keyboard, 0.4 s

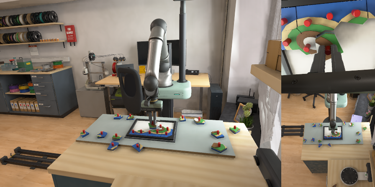R 39 472 916, 0 100 0, -97 0 25, 10. Base. Camera 544, -2 31 95, 100 6 0

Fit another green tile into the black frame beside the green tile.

> f14 x10
